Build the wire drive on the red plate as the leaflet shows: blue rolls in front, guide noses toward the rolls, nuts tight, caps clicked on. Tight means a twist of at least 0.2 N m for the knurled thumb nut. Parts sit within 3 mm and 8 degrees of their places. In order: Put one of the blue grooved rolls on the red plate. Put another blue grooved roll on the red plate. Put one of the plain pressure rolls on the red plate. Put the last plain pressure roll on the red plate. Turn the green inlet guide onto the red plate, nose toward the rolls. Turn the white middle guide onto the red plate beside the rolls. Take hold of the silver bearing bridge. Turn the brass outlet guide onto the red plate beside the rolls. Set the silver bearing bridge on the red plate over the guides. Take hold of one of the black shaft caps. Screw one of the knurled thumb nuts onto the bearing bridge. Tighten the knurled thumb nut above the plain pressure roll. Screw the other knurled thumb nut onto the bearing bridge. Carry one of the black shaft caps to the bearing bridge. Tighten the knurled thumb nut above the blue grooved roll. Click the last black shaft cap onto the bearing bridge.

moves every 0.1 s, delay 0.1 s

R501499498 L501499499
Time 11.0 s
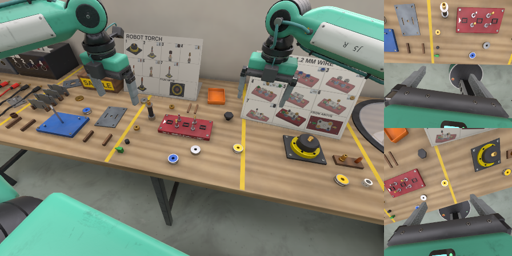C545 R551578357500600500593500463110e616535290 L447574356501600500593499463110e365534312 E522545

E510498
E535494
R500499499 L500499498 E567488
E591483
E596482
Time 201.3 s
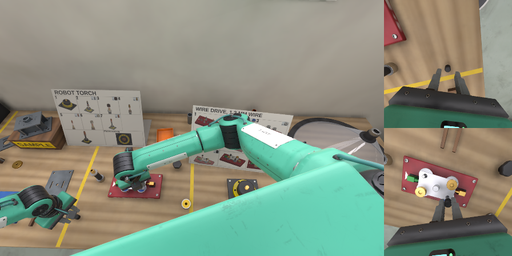C553 R446683312497600504590500543017e537612332 L382691286500600501456500410034e344574228 E482553

hold
hold
hold
R501500499
R500501499
R499502500
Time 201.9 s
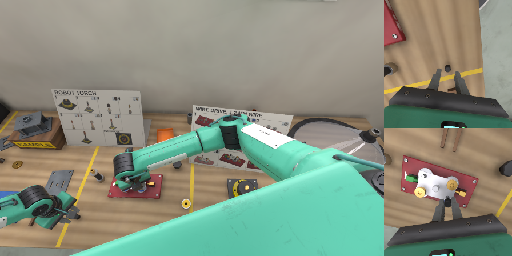C553 R446684311497600504590501543017e537613331 L382691286500600501456500410034e344574228 E482553

R499504501
R500507501
R501509500
R502509499
R502508498
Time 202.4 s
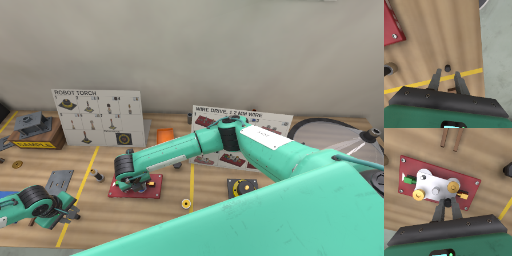C553 R445688312497600505590500543017e536614330 L382691286500600501456500410034e344574228 E482553

R502506499
hold
R502506498
hold
R502505498
R502501498
R502498498
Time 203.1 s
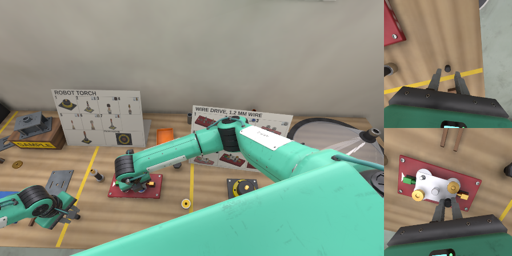C553 R445688312497600505590501543017e536614330 L382692286500600501456500410034e343574228 E482553

R502497498
hold
hold
R501497498500500500510
R501497498500500500508
hold
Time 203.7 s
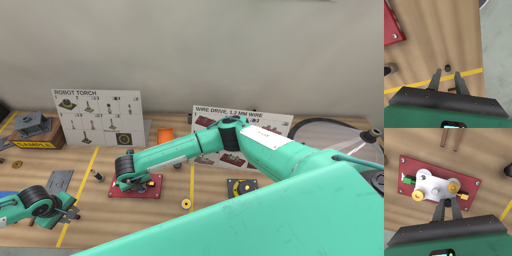C553 R445688312497600505590501543027e536614330 L382691286500600501456500410034e344574228 E482553

R502498500
hold
R501499500
hold
hold
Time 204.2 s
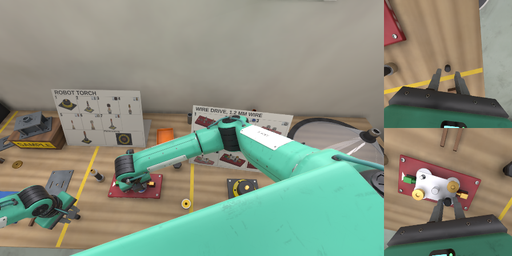C553 R445687312497600505590501543025e536613331 L382691286500600501456500410034e344574228 E482553

hold
L501506500
L501514501
L501516501
L501514500
L501510499
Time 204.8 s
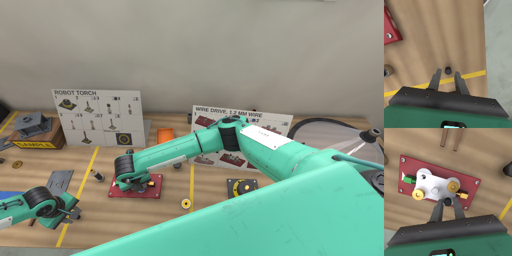C553 R445687312497600505590501543025e536613330 L382697287500600500456500410034e345577231 E482553

L501507499
hold
hold
hold
L501499499500500500466
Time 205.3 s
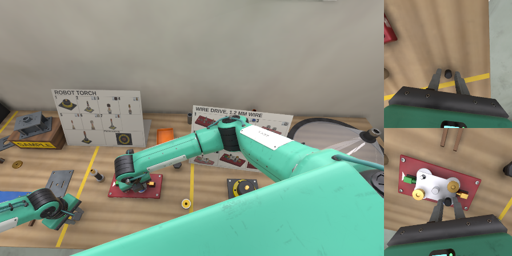C553 R445687312497600505590501543025e536613331 L382700286500600501456500410034e345578232 E482553

hold
hold
hold
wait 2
R501487499 L501486500
R502473499e501493506 L502472501
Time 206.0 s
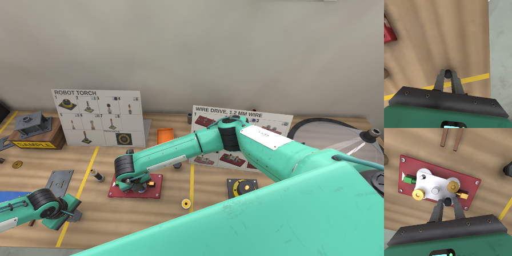C553 R446687312497600505590500543025e536613331 L382700286500600500456500410017e345578231 E482553

R505459499499500500500e504488510 L507460504
R510453497499500499512e506485513 L514456509
R518451496499500499500 L524460518
R528458492499500499518 L533472526e504497528
R539470490 L540485532
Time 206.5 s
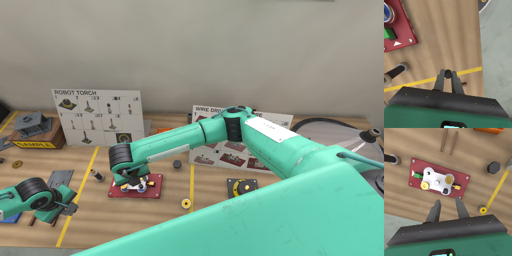C553 R451665311498600504590500543046e542605338 L389680292500600501456501410017e344571233 E482553

R548483487498500499511 L542494534500499500500
R552493486 L543499533
R553498485 L543499533
R552500484499500499500e545503498 L543499533e523511548
R551500485498500499500e545503496 L543499534
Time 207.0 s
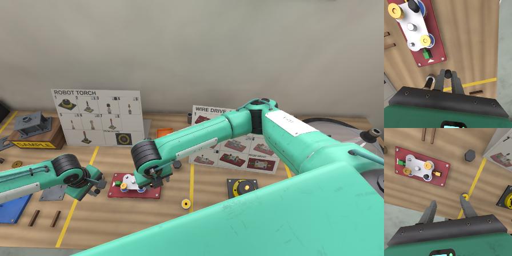C553 R475658304498600502590501543060e563604340 L410678309500600500457500410017e352577256 E482553

R544501488 L540501532
R536500490499500499500 L535504528
R526500491 L525508519
R517500494 L515510511
R509500496 L507508504
